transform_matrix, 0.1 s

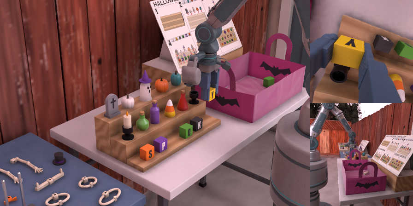R 449 43 131, 0 0 -100, 3 100 0, 38. Base. Camera -345 1408 861, 54 -72 -43, -80 -60 -1
matrix: -0.999 0.033 -0.004 0.449 0.033 0.999 -0.004 0.043 0.004 -0.004 -1.000 0.131; gripper: 0.038
base: 0.000 0.000 0.000

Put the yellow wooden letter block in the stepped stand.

matrix: -0.997 0.072 -0.002 0.447 0.072 0.997 0.003 0.052 0.002 0.003 -1.000 0.085; gripper: 0.028
